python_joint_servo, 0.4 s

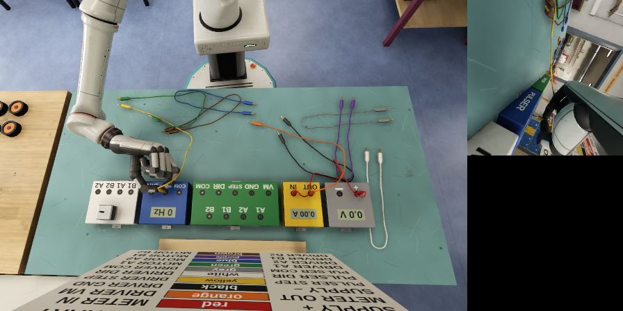R joints 39 51 80 49 99 118, 756 -208 87, 93 24 -27, -25 97 -2, 0, tips 25 53 155, 26 78 157, 9 64 89, -14 61 79, -31 60 72. Torso joints 495. Base. Camera 896 23 774, -32 -2 -95, 7 100 -5
arm.servo_j([0.675, 0.890, 1.403, 0.855, 1.723, 2.053])
arm.gripper.move(0.000)
arm.move_thumb(0.025, 0.053, 0.155)
arm.move_index(0.026, 0.078, 0.157)
arm.move_middle(0.009, 0.064, 0.089)
arm.move_ring(-0.014, 0.061, 0.079)
arm.move_little(-0.031, 0.060, 0.072)
torso.move(0.495)
base.move(0.000, 0.000, 0.000)

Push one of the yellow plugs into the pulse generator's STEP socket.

arm.servo_j([0.676, 0.900, 1.399, 0.856, 1.721, 2.048])
arm.move_thumb(0.025, 0.059, 0.153)
arm.move_index(0.027, 0.073, 0.155)
arm.move_ring(-0.014, 0.061, 0.080)
arm.move_little(-0.031, 0.060, 0.071)
